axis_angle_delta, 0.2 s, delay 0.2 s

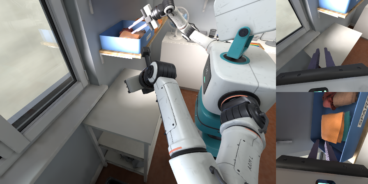R 608 -282 1265, 84 0 -54, -54 0 -84, 24. L 445 144 1167, 55 -49 -67, -66 -75 0, 20. Base. Camera 254 578 1545, 27 -70 -66, -94 -34 -2

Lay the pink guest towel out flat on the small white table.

right position: 1.1 1.0 1.1; rotation: 0.05 -1.00 0.00 6.0
left position: 0.0 0.0 0.0
base: 0.0 0.0 0.0
